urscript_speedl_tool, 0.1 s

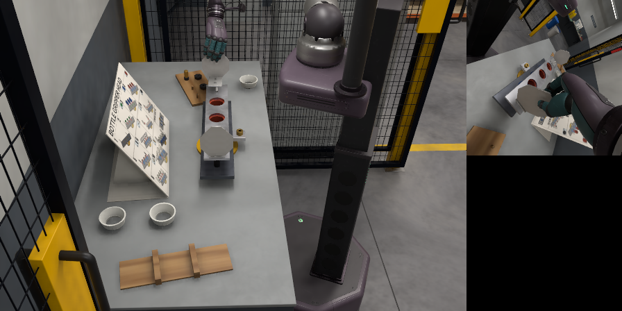R -63 786 1521, -25 96 -12, 29 -5 -96, 0, tips 16 41 123, 20 54 126, 4 51 125, -13 47 121, -27 49 109. Base. Camera 1033, 0 63 77, 100 0 0

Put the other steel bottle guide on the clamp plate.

speedl(in_tool([0.005, -0.002, 0.003, -0.08, 0.02, -0.12]), a=5)
rq_move(255)
set_thumb([0.000, 0.000, 0.000])
set_index([0.000, 0.000, 0.000])
set_middle([0.000, 0.000, 0.000])
set_ring([0.000, 0.000, 0.000])
set_little([0.000, 0.000, 0.000])
set_base([0.000, 0.000, 0.00])
